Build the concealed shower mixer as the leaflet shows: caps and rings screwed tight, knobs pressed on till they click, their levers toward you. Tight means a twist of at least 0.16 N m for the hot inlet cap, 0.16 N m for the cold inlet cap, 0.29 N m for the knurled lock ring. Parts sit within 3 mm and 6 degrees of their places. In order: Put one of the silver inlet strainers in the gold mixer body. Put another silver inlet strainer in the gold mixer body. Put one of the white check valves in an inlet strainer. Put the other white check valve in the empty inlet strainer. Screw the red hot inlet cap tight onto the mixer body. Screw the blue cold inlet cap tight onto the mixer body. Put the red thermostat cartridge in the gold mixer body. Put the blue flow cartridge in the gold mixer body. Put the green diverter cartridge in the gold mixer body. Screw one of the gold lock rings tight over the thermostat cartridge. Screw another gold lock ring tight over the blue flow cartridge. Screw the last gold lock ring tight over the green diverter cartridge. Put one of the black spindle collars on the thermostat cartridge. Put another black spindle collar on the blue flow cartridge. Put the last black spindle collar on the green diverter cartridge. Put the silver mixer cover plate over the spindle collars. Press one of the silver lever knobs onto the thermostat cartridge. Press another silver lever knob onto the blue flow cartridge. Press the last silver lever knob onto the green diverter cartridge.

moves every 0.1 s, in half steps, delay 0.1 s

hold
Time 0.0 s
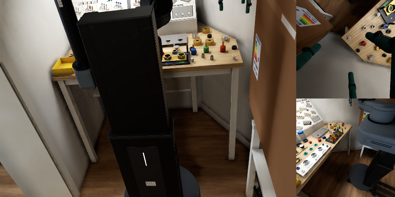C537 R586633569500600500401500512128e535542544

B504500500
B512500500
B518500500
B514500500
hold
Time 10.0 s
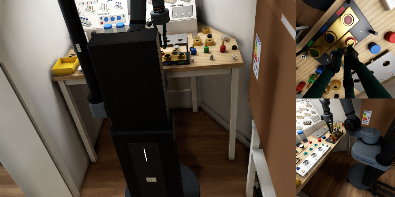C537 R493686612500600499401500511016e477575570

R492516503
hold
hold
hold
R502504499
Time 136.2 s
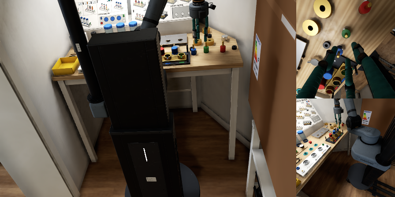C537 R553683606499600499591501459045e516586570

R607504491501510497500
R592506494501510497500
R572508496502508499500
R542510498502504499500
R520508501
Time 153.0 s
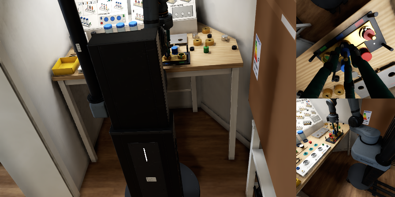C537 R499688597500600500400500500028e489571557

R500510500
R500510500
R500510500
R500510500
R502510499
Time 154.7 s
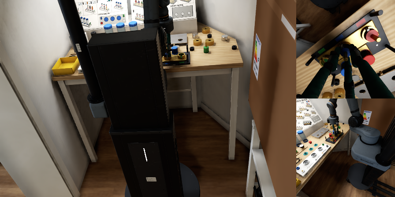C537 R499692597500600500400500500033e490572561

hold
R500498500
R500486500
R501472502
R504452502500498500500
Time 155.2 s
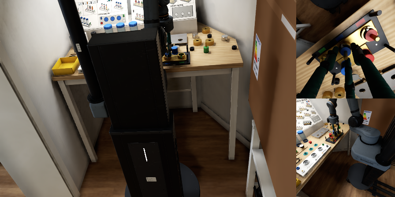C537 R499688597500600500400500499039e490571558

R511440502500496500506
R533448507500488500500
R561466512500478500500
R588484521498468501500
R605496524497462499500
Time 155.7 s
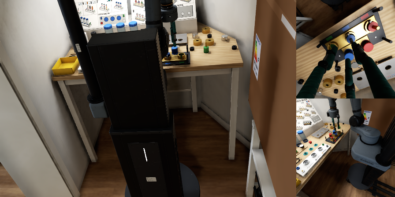C537 R511678600500600500401500484045e495571553

R609502524500460500500
R608500522502458499500
R610500521502458499500
R608502522502460499500
R604506522502462499500
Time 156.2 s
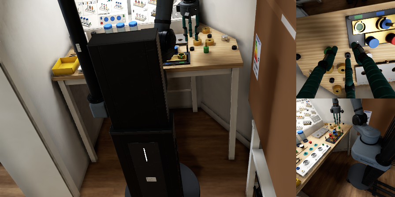C537 R540678606499600499415499448045e514578561

R590510520501466497500
R562520514501476497500
R536530507503486498500
R514528503503494498500
R503520501
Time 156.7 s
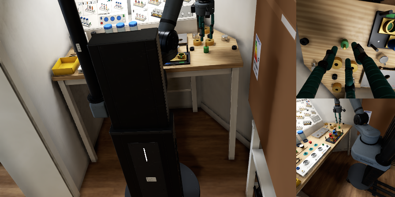C537 R555684609500600500427500432045e524586566

R498510501
hold
hold
R500500500
R501508502
R501520502
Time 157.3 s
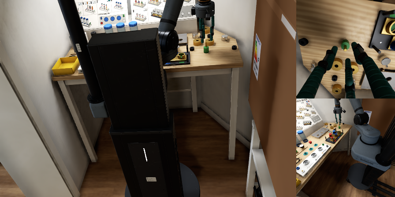C537 R555685609500600500427500432045e524586566

R501534502
R500544500
R500544500
R500538500
R500526500
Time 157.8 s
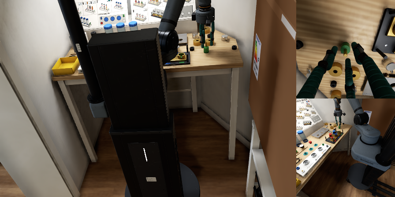C537 R555695610500600500427500432046e527590569

R500514500
R500506500
R500502500
hold
R500500500500500500479
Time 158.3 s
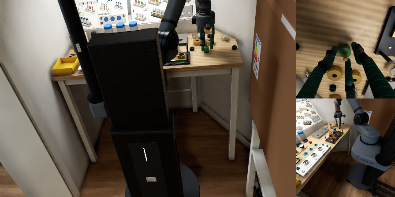C537 R555698610500600500427500432045e527591570

R500500500
hold
hold
hold
hold
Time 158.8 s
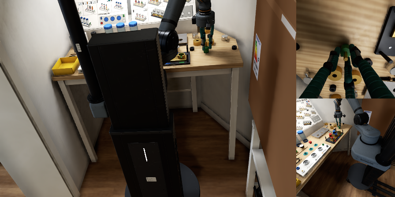C537 R555698610500600500427500432029e527591570

hold
R500500500500500500495
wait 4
R499490498500502500500
R494480499500510500500
R484474494500530500500
R472472490500552500500
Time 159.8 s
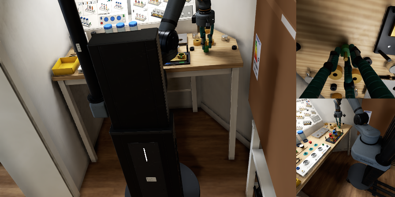C537 R555695610500600500423500437028e525588569

R461474485500574500500
R452480482498588501500
R449484481498594501500
R452486482498596501500
R452486482498596501500
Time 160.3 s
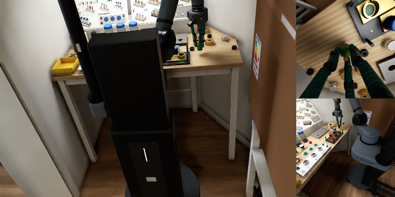C537 R543690605501600500400501507028e515580565

R451484480498594501500
R451484480500594500500
R452484482500596500500
R451484480498596501500
R451486480498596501500
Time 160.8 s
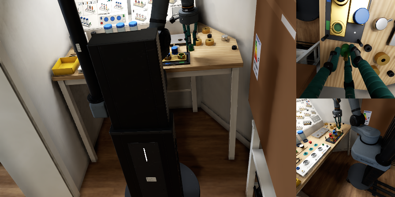C537 R529685599500600500452500587028e503574560

R453488480498592501500
R456490481498586501500
R466500484498568501500
R476510489500548500500
R489514495500524500500
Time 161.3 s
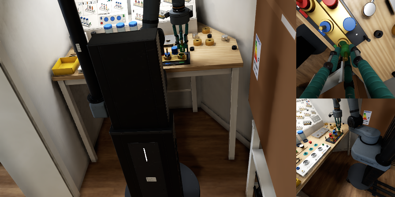C537 R519684595500600500516500599028e494572557

R496514498500508500500
hold
hold
hold
hold
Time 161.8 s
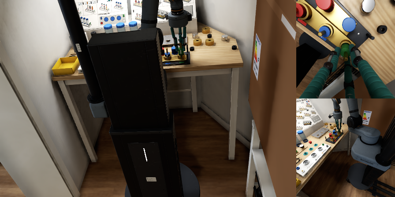C537 R518686594500600500523500597028e494572558

hold
hold
R503500501
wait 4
R497504499500496500500
R496508498500492500500
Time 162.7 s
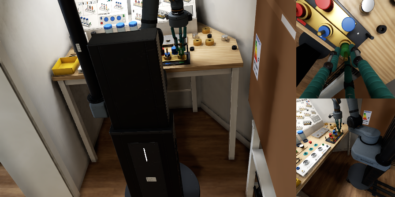C537 R519686594500600500522500597028e494572558

R496508498
R498508501
R498510501500498500500
R499510498
R499508498
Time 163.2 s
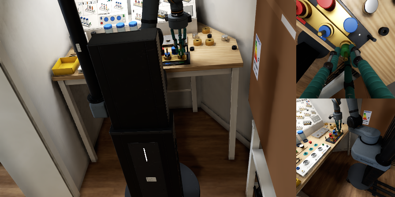C537 R518689594500600500518500598028e495573560

R499508498
R500510500
R500510500
R499510498
R499508498
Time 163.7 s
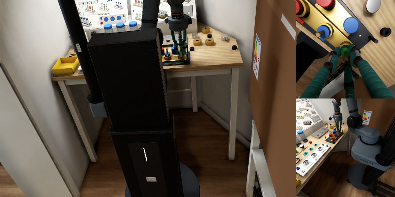C537 R518691594500600500518500598028e496573561

hold
R497502499
hold
hold
R500500500500500500500
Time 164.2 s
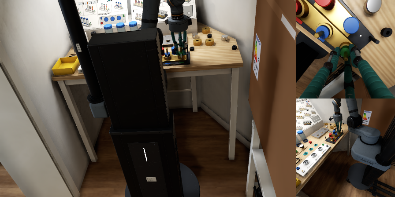C537 R518692594501600500518500598028e496574562

hold
R498500501
hold
R498500501500500500515
R500500500500500500511
R500500500
hold
R500496500
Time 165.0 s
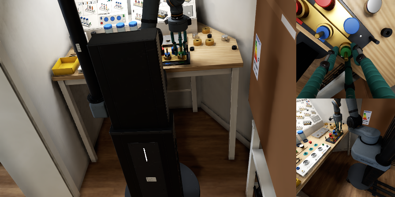C537 R518692594501600500518500598040e496574562

R502484499
R502468499
R504446502500498500500
R509438511498488501528
R520448527498466501500
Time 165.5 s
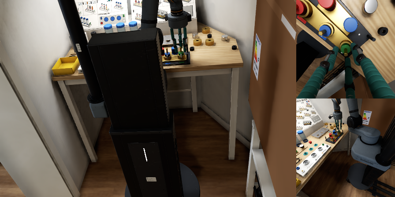C537 R518683594501600500517499599040e493571556

R533466546498442501500
R544484562498420501500
R551498574500406500500
R554504577501402502500
R554504577501402502500
